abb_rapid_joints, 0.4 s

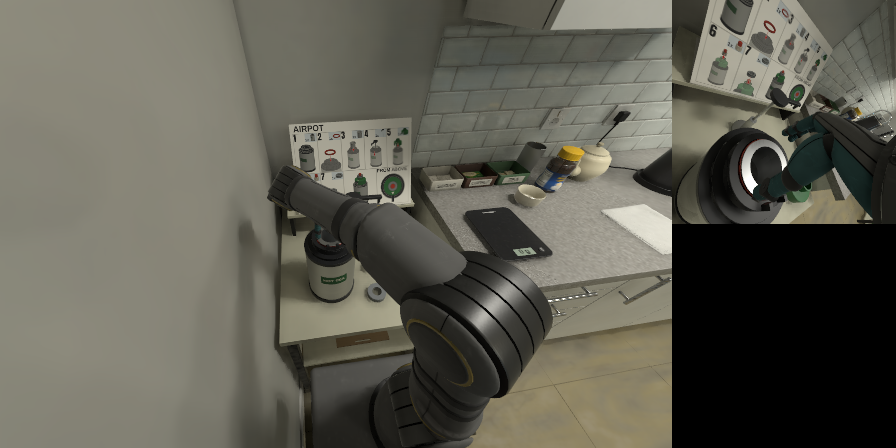R joints -89 2 -59 104 -38 69 89, 443 110 1051, 2 -2 -100, 69 -72 3, 76, tips 13 -4 105, 18 84 106, 4 84 106. Torso joints 505. Base. Camera 20 149 1480, 70 -9 -71, -13 -99 0
MoveAbsJ [-89.3,2.2,-59.4,104.5,-38.1,68.9,88.6], vmax, fine, tool0;
g_MoveTo 75.5;
Set_thumb [12.9,-4.0,104.5];
Set_index [18.0,83.8,105.9];
Set_middle [3.7,84.3,105.5];
Set_torso [505.3];
Set_base [0.0,0.0,0.0];

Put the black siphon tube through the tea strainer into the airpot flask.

MoveAbsJ [-96.4,-11.7,-70.5,93.9,-41.2,62.8,67.7], vmax, fine, tool0;
g_MoveTo 80.6;
Set_thumb [13.0,-10.6,103.6];
Set_index [18.0,89.1,104.9];
Set_middle [3.7,89.7,105.5];
Set_base [0.0,0.2,0.0];
